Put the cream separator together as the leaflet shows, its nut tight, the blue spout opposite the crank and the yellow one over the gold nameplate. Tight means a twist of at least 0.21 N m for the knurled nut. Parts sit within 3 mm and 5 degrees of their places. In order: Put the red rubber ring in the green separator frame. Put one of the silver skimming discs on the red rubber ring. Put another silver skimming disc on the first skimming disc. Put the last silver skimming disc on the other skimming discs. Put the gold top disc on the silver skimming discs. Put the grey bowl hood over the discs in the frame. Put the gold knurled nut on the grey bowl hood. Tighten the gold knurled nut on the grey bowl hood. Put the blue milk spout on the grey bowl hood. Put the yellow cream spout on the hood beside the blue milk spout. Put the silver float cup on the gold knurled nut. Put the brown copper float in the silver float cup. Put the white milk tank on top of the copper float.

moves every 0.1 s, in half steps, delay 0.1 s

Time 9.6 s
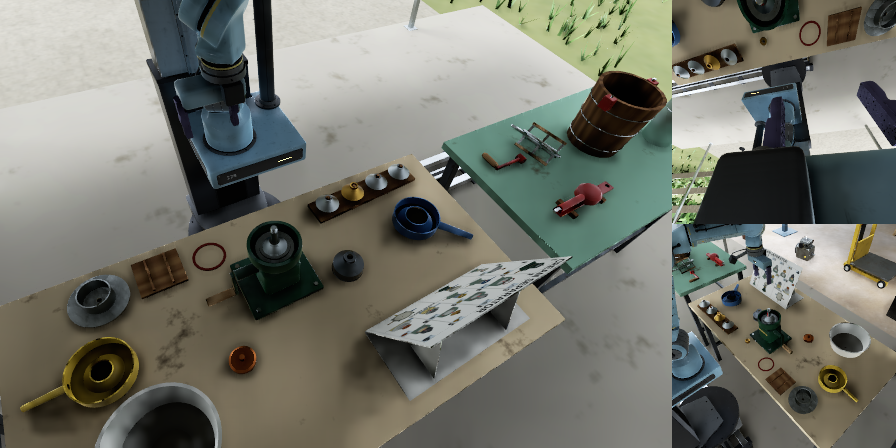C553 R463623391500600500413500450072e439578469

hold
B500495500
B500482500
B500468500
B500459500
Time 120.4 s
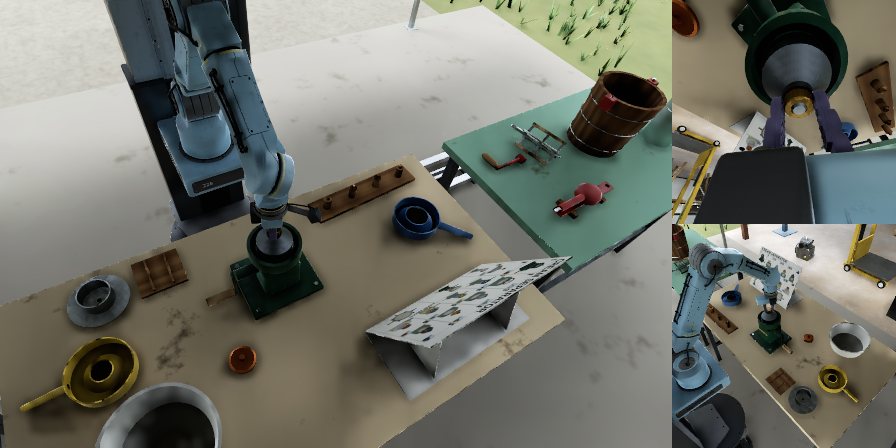C553 R480688376500600500507500600029e447592435

R491498504500572500500
R494498501500544500500
R498500500500518500500
hold
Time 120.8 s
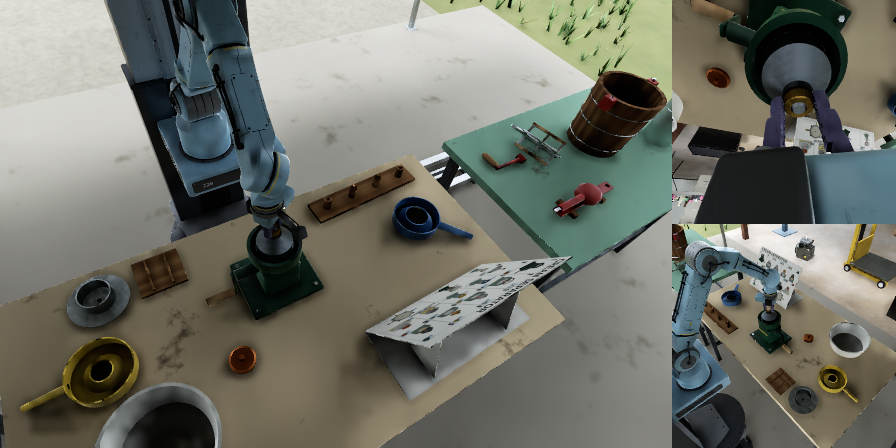C553 R479688377500600500550500587029e449591437

hold
hold
R498500498500514500500
R496500501500528500500
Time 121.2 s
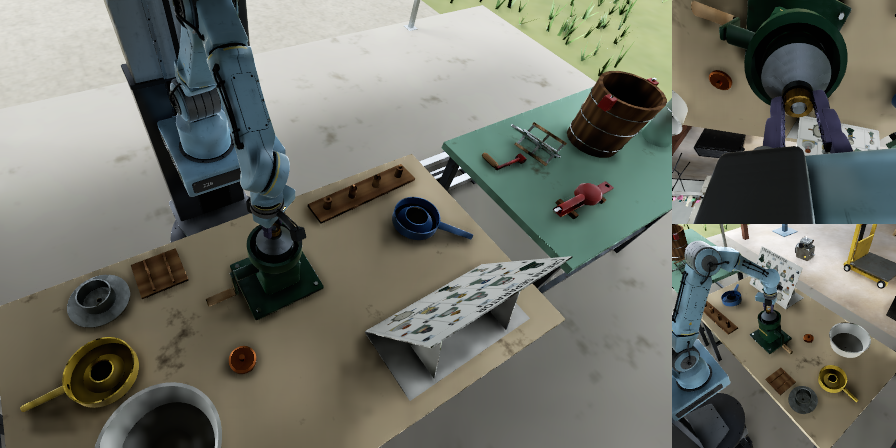C553 R478688377500600500553500585029e449591437

R496500501498544500500
R495500503498556500500
R495500503500550500500e503498505
R497500503500536500500
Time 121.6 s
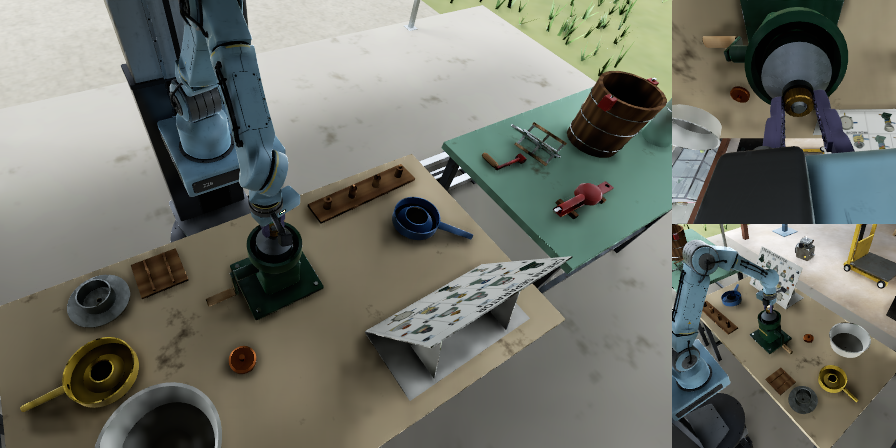C553 R478688377500600500577500564029e451591439

R498500500500520500500
hold
hold
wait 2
R498500498500500500514
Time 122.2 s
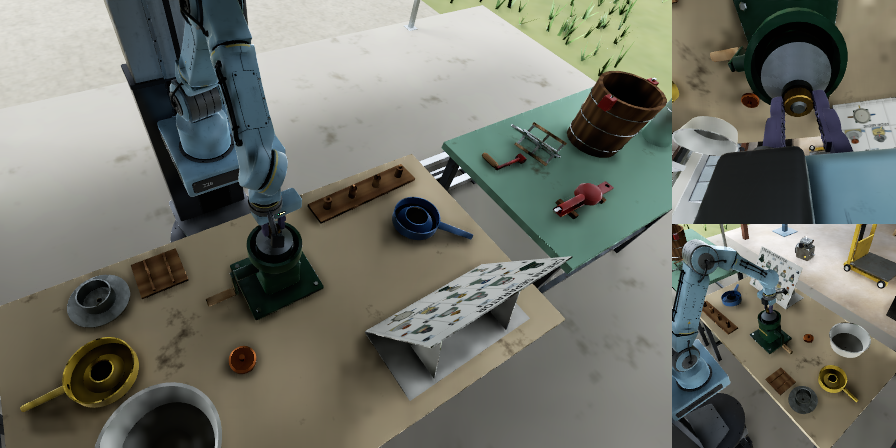C553 R478688378500600500584500554029e451591439

R498500498500500500509
hold
hold
R502500500
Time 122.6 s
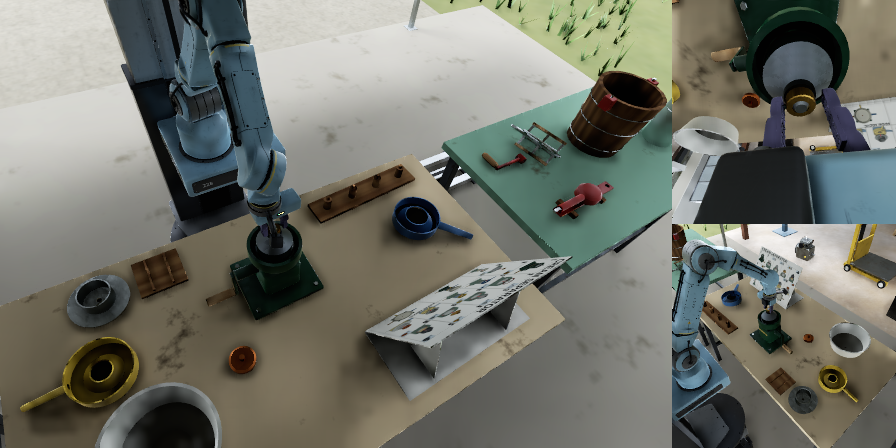C553 R477688378500600500584500554038e451591439

R500496498
R498486498
R498474498
R502462502500498502500
R507452505500492502500
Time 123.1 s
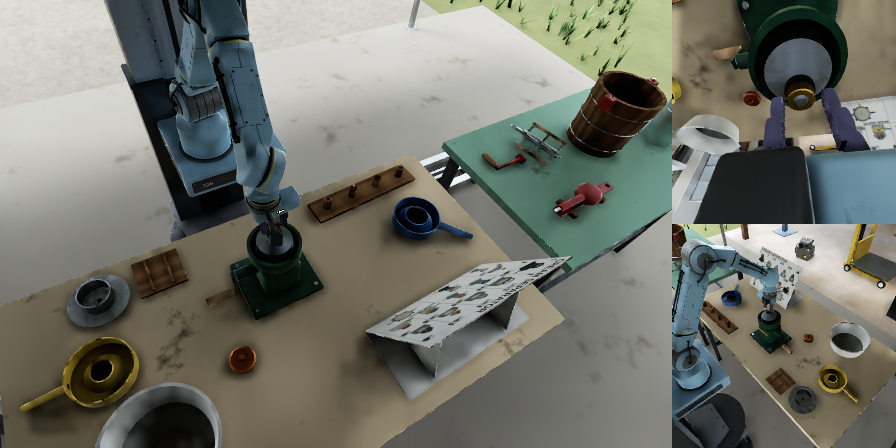C553 R477684377500600500584500554038e449589441

R524456515500480500476
R545472527500464500500
R568494541500448500500
R591512552500432500500
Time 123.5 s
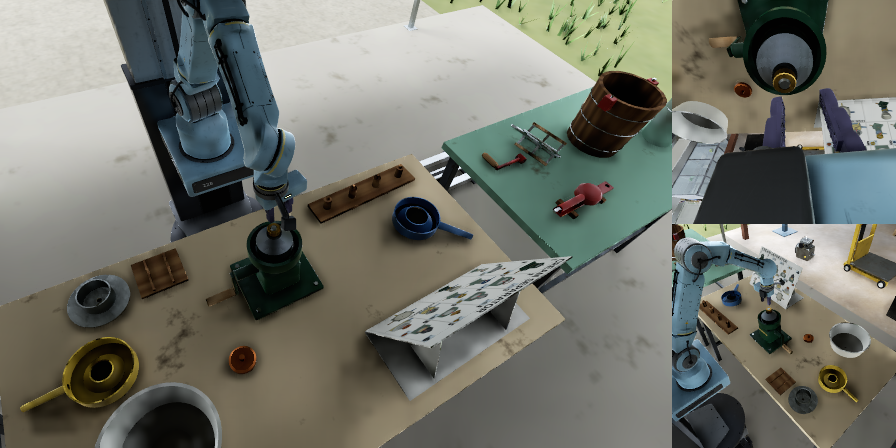C553 R482677380500600500575501566031e449588445

R602526558500422500500
R607532561500418500500
R606534563500416500500
R603534562500418500500
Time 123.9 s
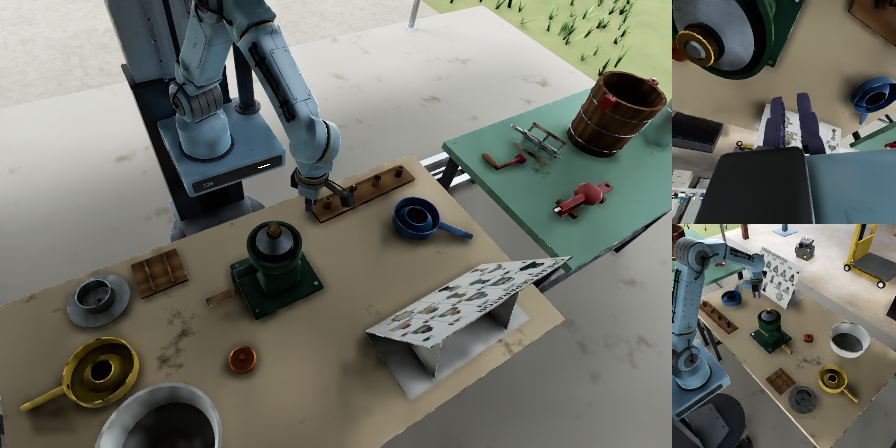C553 R507682394500600499520501598014e459591445

R605538561502418500500e548532484
R604540564502418500500e552538483
R601542560500420500500e557542488
R604542564500418500500
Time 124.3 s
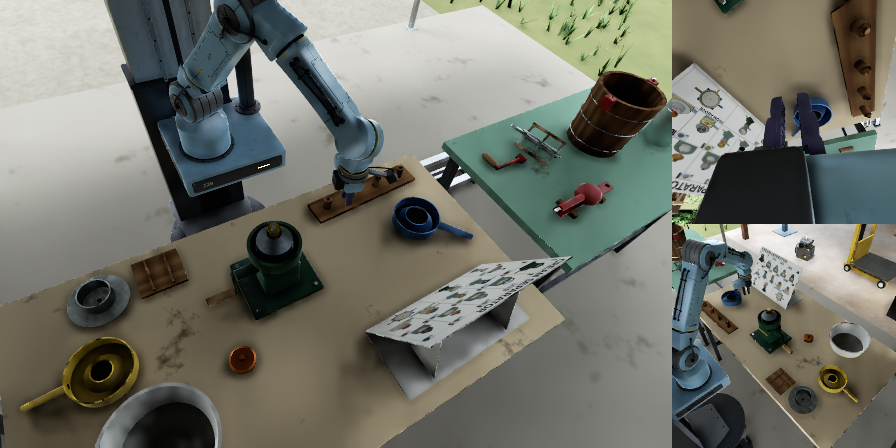C553 R529690407500600500459500591014e470600442

R601544560500420500500
R599544558500422498500
R599546558500422498500
R598550557500422500500
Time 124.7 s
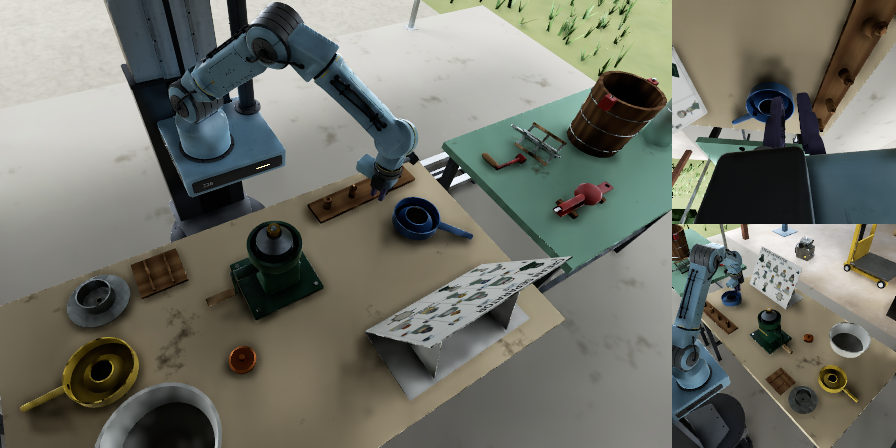C553 R549699418500600500418500557014e481609441

R600554556500422500500
R598556557500424500500
R598556557500424500500
R593554553500428498500
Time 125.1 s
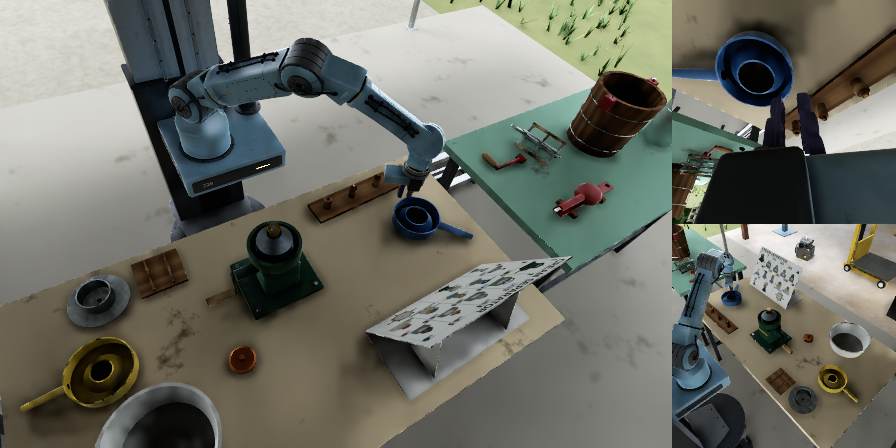C553 R574712432499600500400499495014e502632444

R585550551500434498500
R568542541500448498500
R559538534500456500500
R549538526500464500500
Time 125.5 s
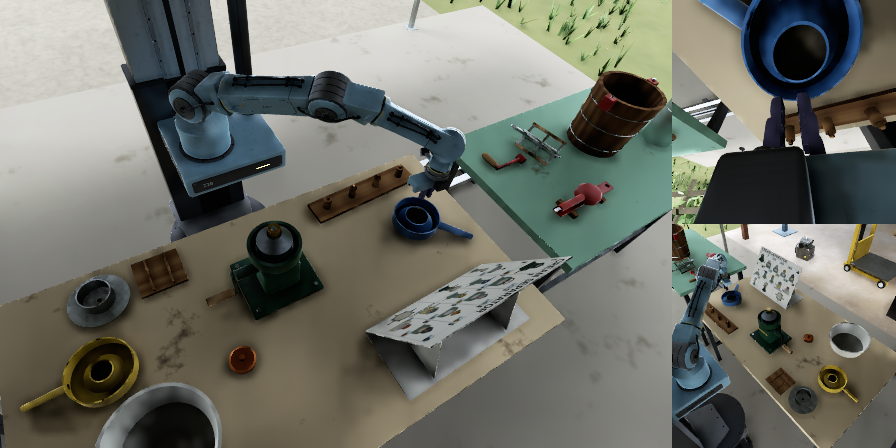C553 R591722442500600500413500451014e514655453

R537536521500472498500
R523528511500482498500
R510518506
R502510502500498500500
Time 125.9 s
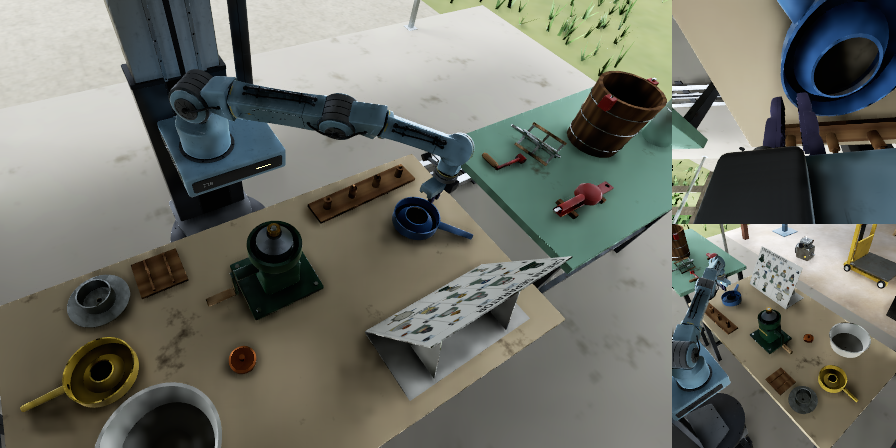C553 R598729445500600500423500436014e518670459

hold
hold
hold
hold
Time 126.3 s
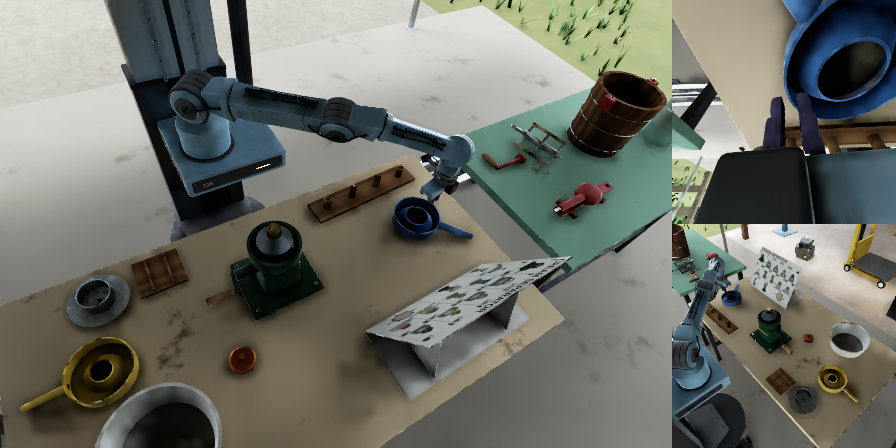C553 R598730445500600500424500435014e518671459

hold
R502506500
R502512500
R502520502
R500524500
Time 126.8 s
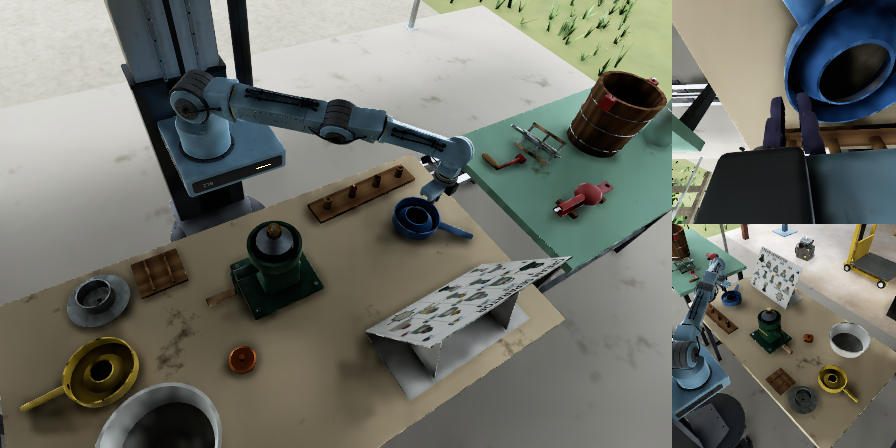C553 R598731445500600500424500435014e518673459

R500526500
R500522500
R500520500
R500514498
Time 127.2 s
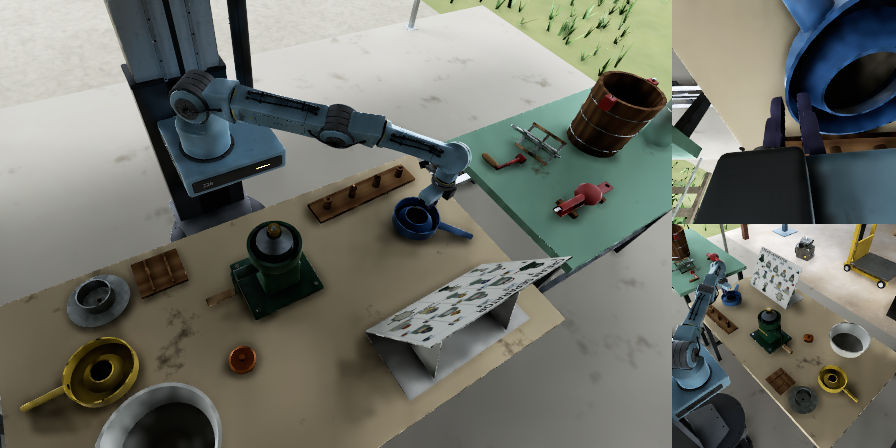C553 R598737446500600500424500435014e518678460

R500508498
R498504498
hold
hold
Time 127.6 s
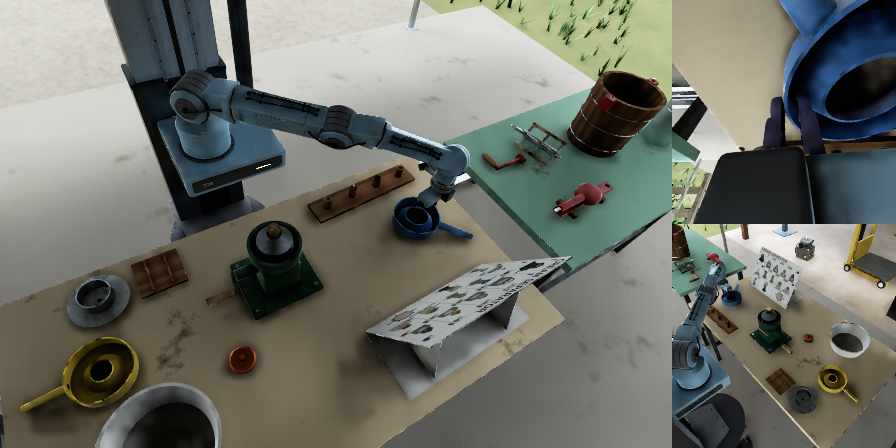C553 R598738445500600500424500435014e518677459

hold
R500500500500500500486
hold
hold
hold
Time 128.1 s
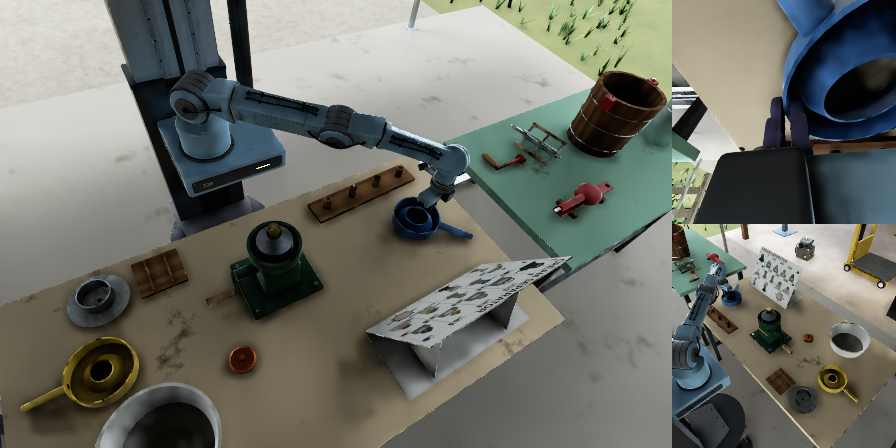C553 R598738445500600500424500435003e518677459

hold
hold
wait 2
R500496500
R500492500
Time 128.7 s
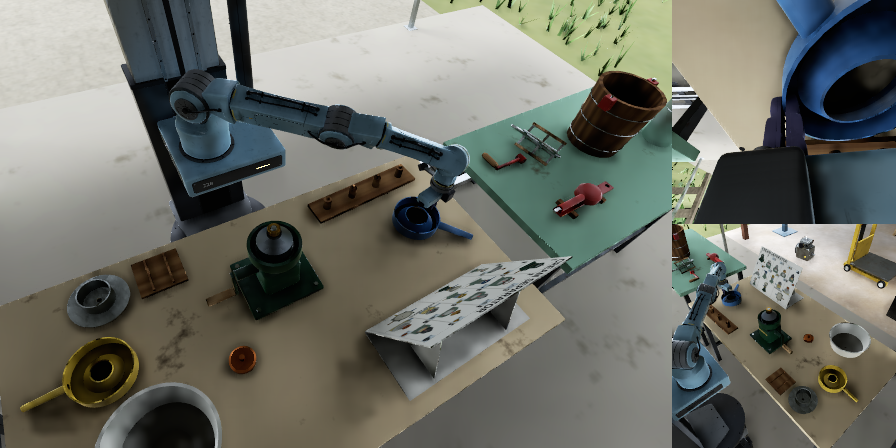C553 R598738445500600500424500435002e518677459

R500480498
R495470497
R487460495500498500500
R477456491500494500500
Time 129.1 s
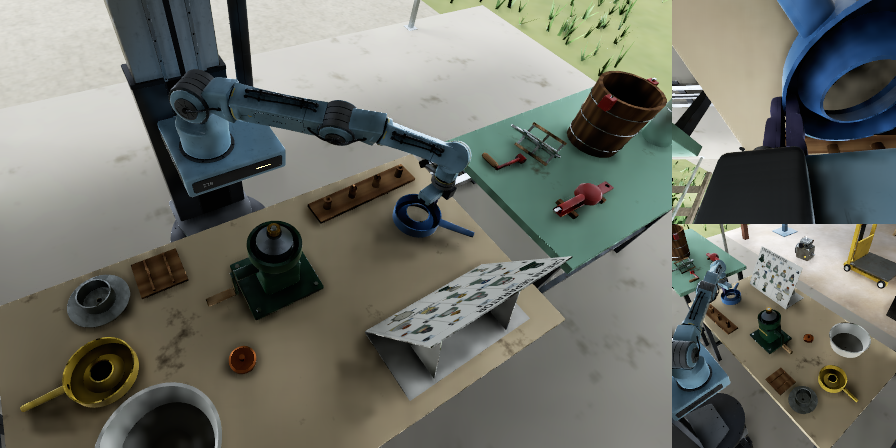C553 R597732445500600500424500435002e517668457

R466454485498492500500e475408458
R453454480498492502500
R444454477500490502500
R432450472500486500500
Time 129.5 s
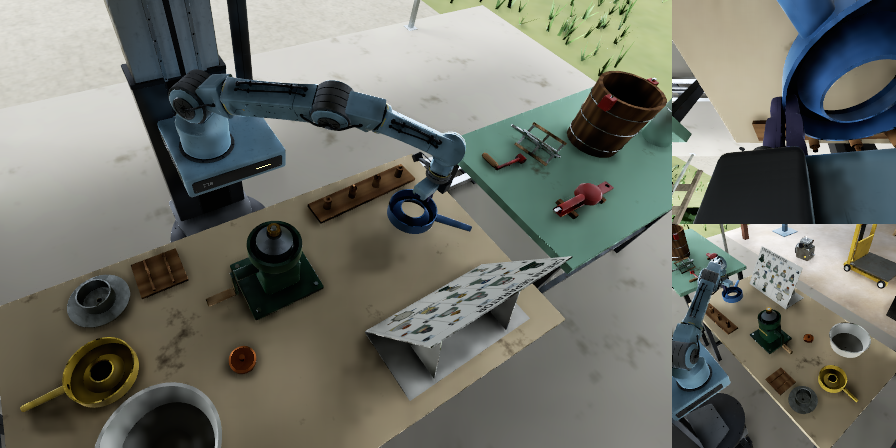C553 R587723441500600500428500430002e510647447

R414444463500482500500
R403438458500480500500
R401440458500480502500
R401440458498480502500
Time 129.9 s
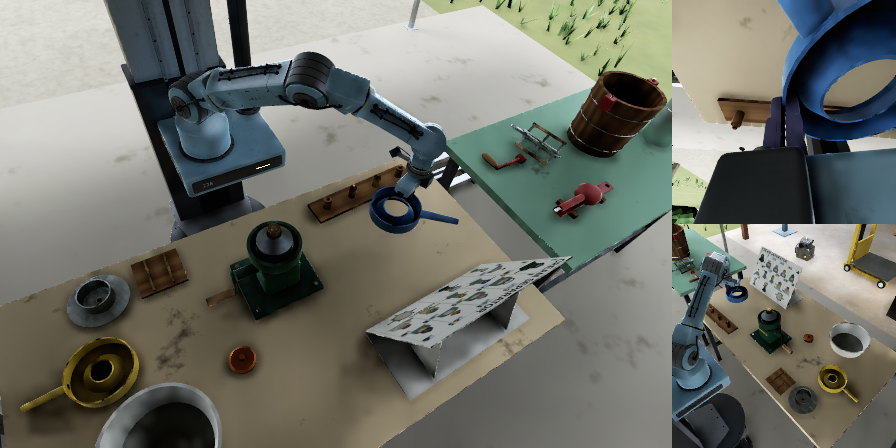C553 R568710433501600500439501421002e493625437

R401438458498480502500e413420468
R401438458500480502500
R400438456500480502500
R400438456500480502500
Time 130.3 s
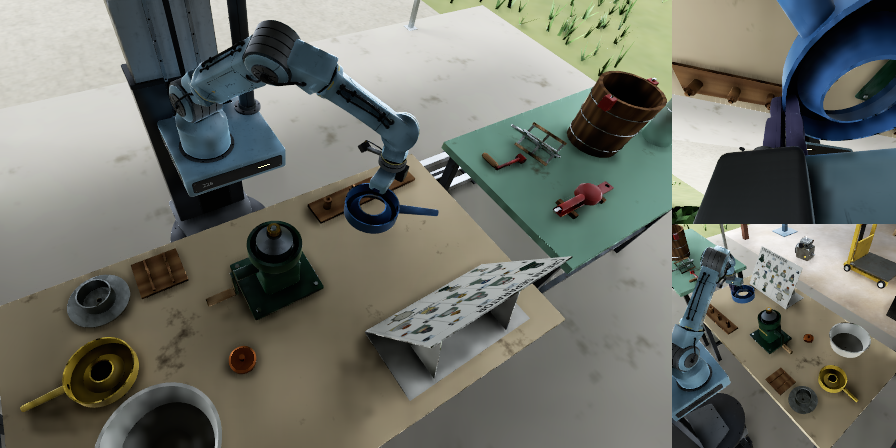C553 R545697424500600500452500412002e474608432

R400438456500478502500
R402440456500480500500
R400438456500480500500
R400442456500480502500
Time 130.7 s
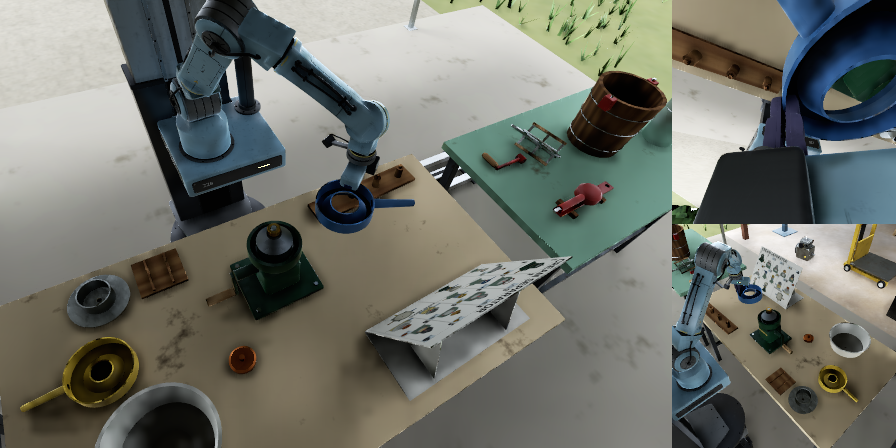C553 R524684415501600500466500406002e453595433

R402450456498478502500e415462514
R398458453498478500500
R396470453500478500500
R398486454500480500500
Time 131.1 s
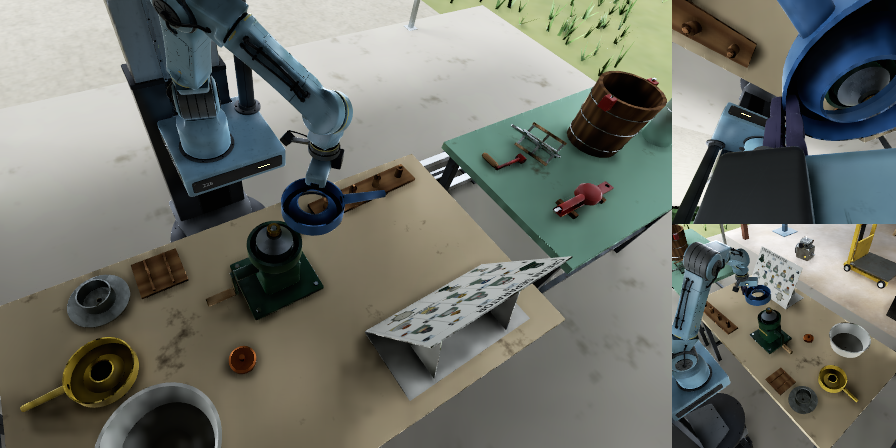C553 R501675405500600500482500402002e436587438

R400500456500480502500
R419516464500484502500
R441532474498488500500
R466544485498494500500
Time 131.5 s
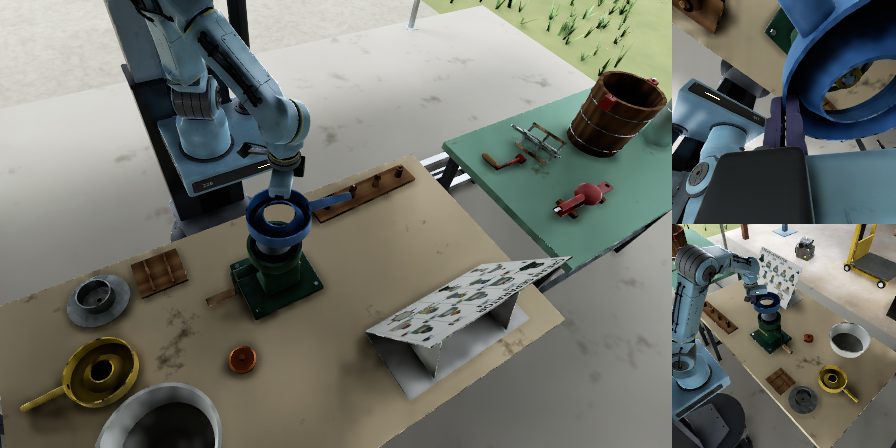C553 R484677399500600500493500400002e427585439

R486554493
R498556498
R500546500
R500532500
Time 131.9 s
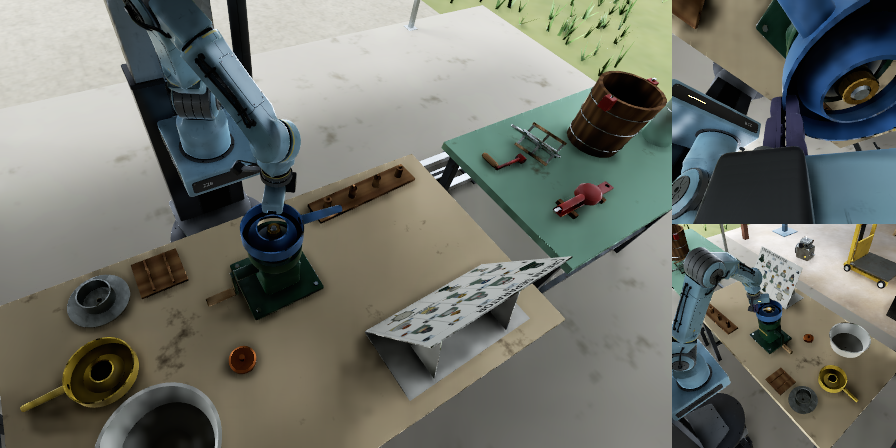C553 R481690397500600500495500400002e428589433

R500518500
R500508500
R500502500
R500500500
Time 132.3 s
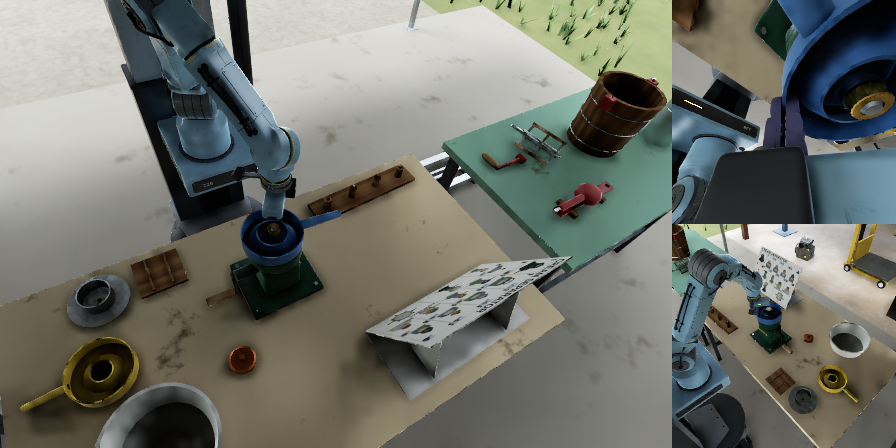C553 R481693397500600500495500400002e428590431

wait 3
R502502500500498500500
R502504502498496500500
R502506500
R500506500
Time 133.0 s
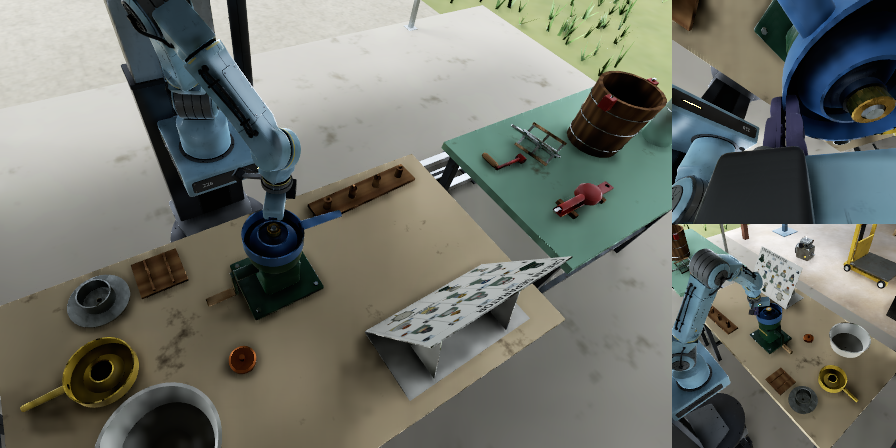C553 R482693397499600500497500400002e429590431

R502506498
R503504497
R502502500
R501502504
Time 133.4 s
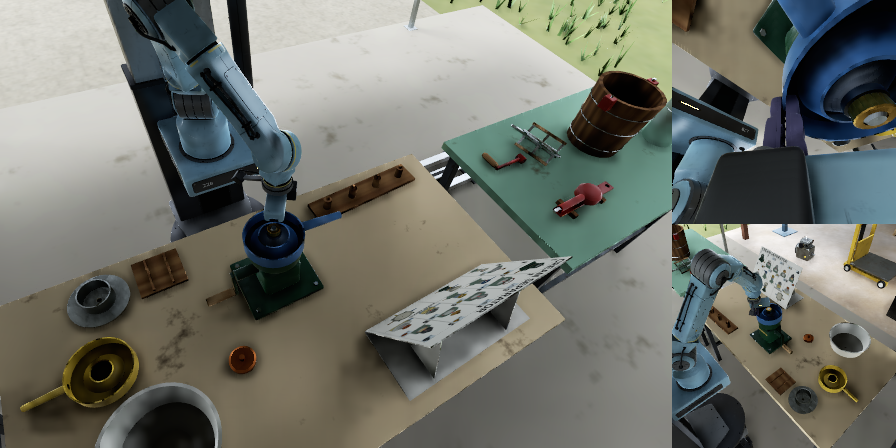C553 R482695397499600500496500400002e429591430

R499500506
R497500505
R494500501
R493500497
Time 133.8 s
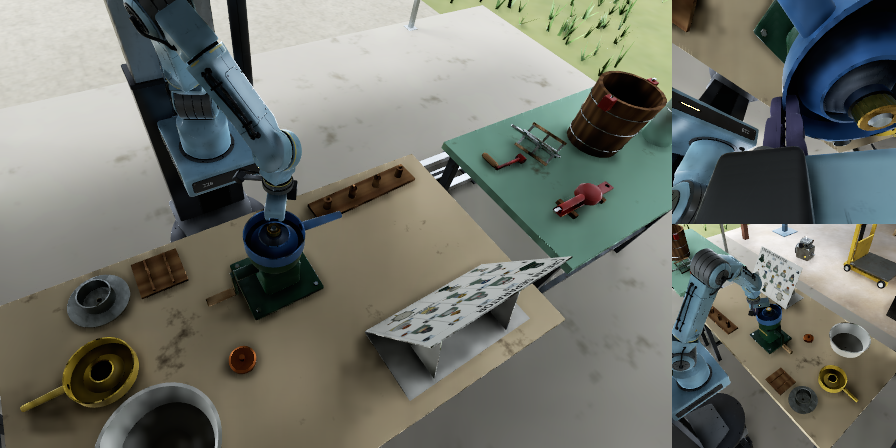C553 R482695398500600499497499400002e429590431

R497500495
R501500494500500500500
R502502498
R500502502
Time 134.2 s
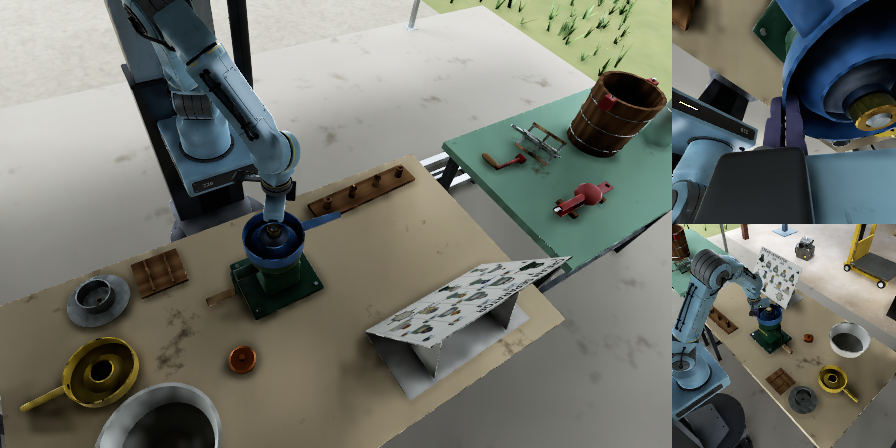C553 R481695397500600500497500400002e429591430

R500504502
hold
hold
hold
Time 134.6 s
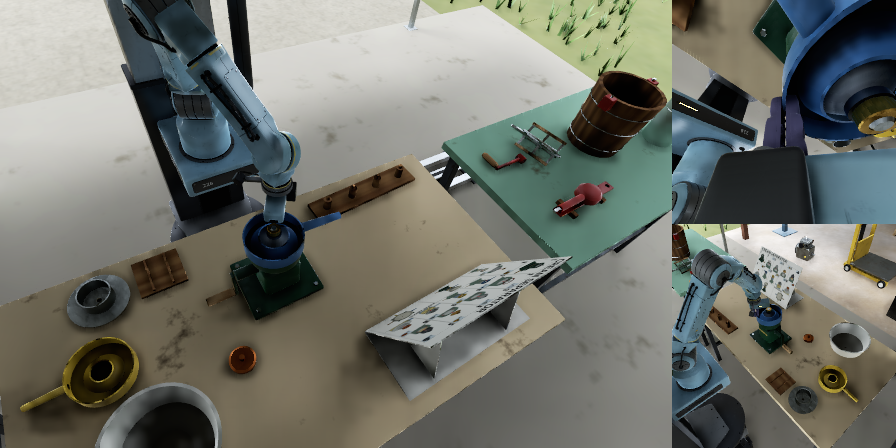C553 R482696397500600499497499400002e429591430

R500500500500500500514
R500500500500500500506
hold
hold
R500500498
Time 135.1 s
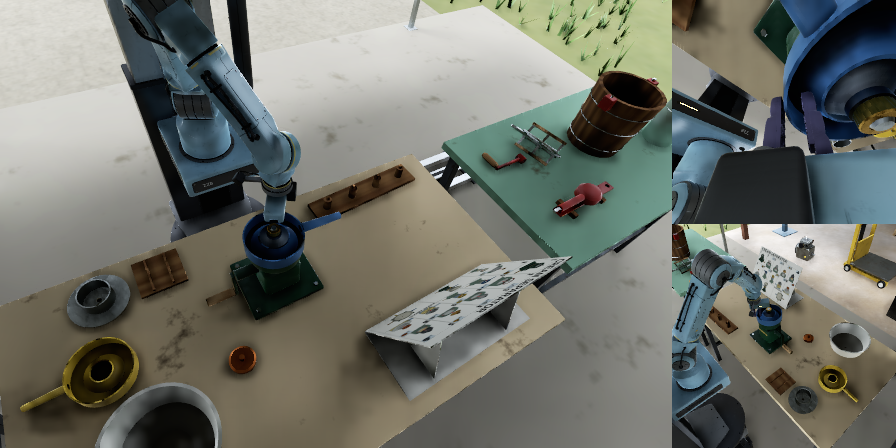C553 R482696398500600500497500400019e429591430

R500496498
R500486498
R500472502
R498460500
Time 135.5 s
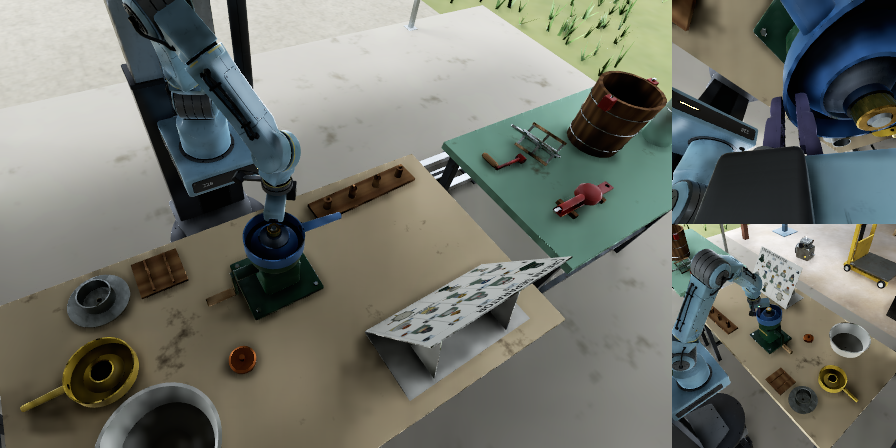C553 R482694397500600500497500400012e429590432

R492450493e478486523
R477454480500502500503
R458466468500504500500
R438486452502504500500
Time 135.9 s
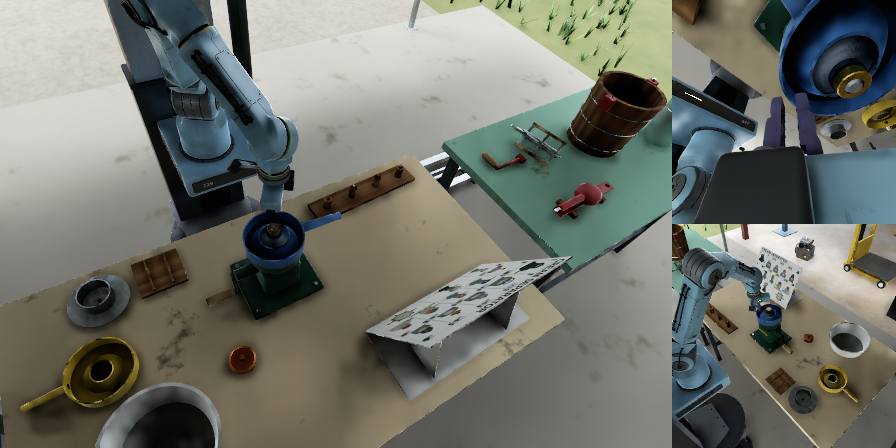C553 R478684395500600499496499400015e424587436

R421508437502506500500
R411526429500506500500
R409536430500506500500
R407544428500508500500
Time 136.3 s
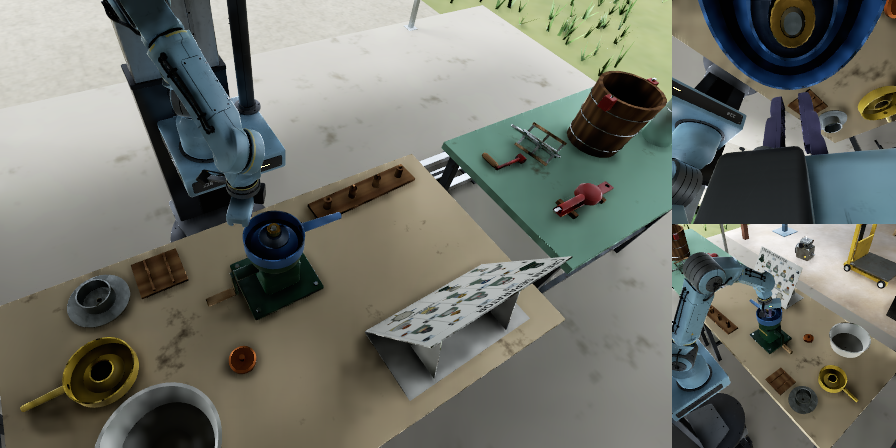C553 R461686382500600500492500400015e415590431

R407546430500508500500
R407546430498506500500e451536453
R407548430498506500500
R409550428500506500500
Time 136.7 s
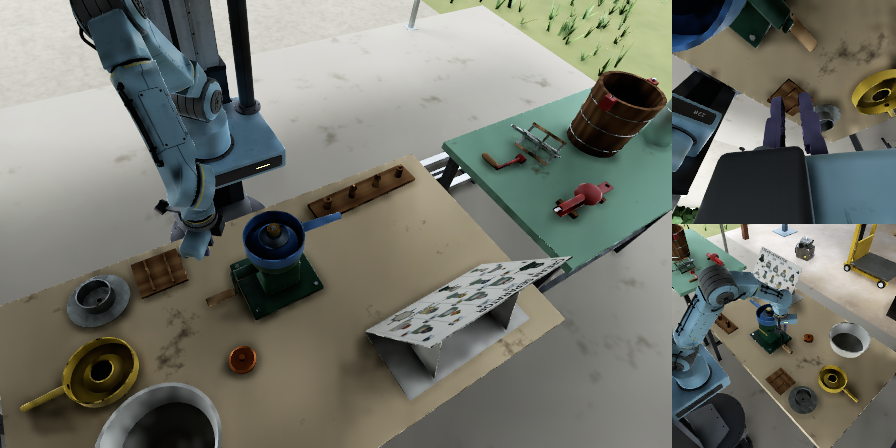C553 R440696367500600500487500401015e405597421

R409550428500506500500
R409552428498506500500
R411554431498508500500
R414556433500508500500
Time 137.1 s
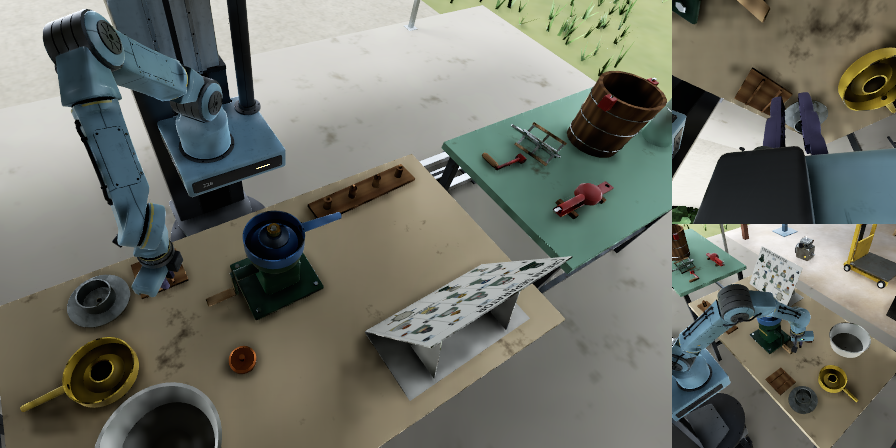C553 R420708352500600500482500402015e395609411

R411560431500506500500
R421558435498506500500
R430558439
R445552453500504500500e472564467
